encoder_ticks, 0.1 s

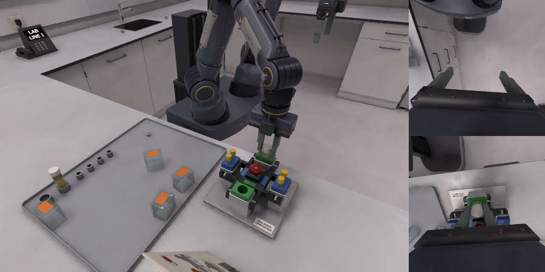R joints 128 -30 99 106 13 60 54, 399 -317 1023, 0 -1 -100, 100 8 0, 29. L joints -45 7 -13 86 -15 98 32, 356 125 1225, 0 0 -100, 0 100 0, 110. Torso joints 530. Base. Camera 584 -817 1471, -50 60 -62, 78 63 -2
3506,1702,3175,3251,2200,2734,2666,29,1535,2133,1903,3022,1873,3162,2407,110,530,0,0,2048

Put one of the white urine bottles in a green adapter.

3507,1702,3176,3251,2201,2733,2666,37,1535,2133,1903,3021,1873,3162,2407,110,530,0,0,2048
